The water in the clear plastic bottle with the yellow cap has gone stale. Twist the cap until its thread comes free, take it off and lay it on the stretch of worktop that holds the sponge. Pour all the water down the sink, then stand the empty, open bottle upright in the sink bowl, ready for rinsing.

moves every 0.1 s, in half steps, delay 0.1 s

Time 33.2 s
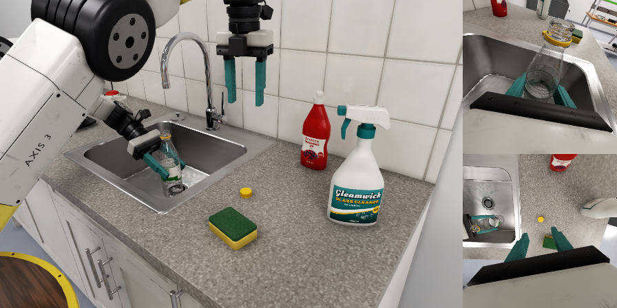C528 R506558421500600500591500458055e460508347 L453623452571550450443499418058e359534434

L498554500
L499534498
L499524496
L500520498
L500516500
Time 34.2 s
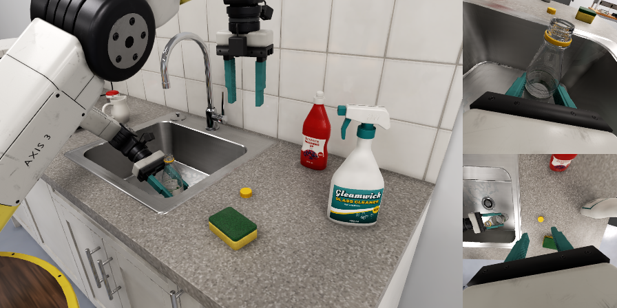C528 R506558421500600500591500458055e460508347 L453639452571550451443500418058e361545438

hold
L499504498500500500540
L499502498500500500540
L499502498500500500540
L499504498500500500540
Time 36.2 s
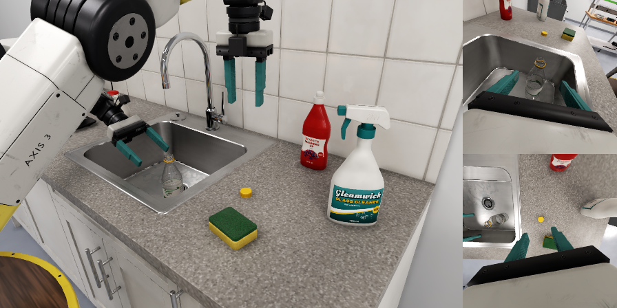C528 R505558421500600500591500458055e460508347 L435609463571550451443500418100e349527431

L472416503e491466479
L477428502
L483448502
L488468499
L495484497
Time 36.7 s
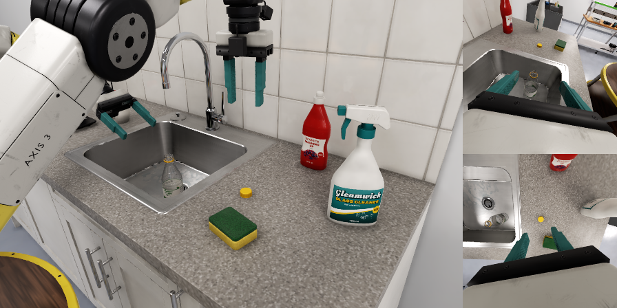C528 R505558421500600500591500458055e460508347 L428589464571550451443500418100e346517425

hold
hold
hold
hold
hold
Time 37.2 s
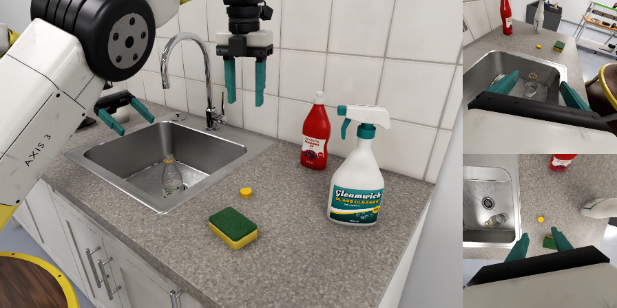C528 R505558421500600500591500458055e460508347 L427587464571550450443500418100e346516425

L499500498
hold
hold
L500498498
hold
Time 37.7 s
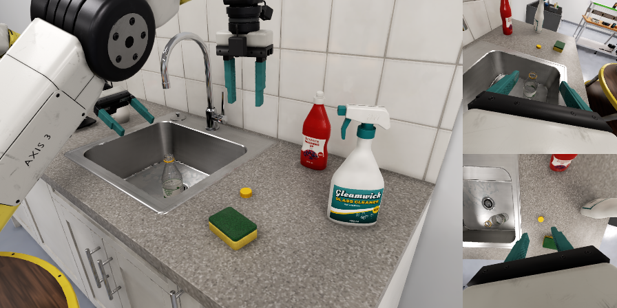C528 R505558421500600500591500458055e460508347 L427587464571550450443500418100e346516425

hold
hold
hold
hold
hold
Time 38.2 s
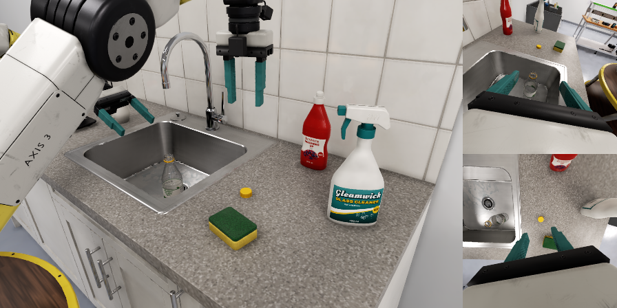C528 R505558421500600500591500458055e460508347 L427587464571550450443500418100e346516425

hold
hold
hold
hold
hold
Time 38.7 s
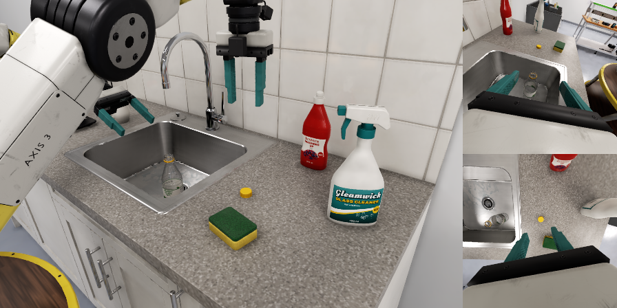C528 R505558421500600500591500458055e460508347 L427587464571550450443500418100e346516425

hold
hold
hold
hold
hold
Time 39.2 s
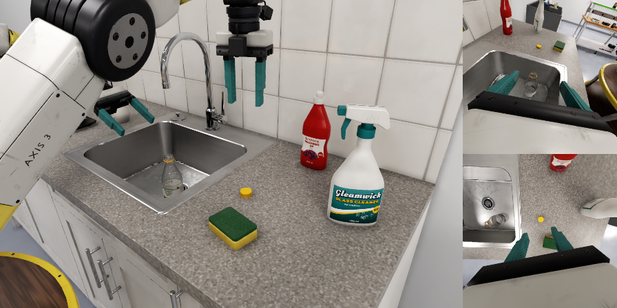C528 R505558421500600500591500458055e460508347 L427587464571550450443500418100e346516425

done
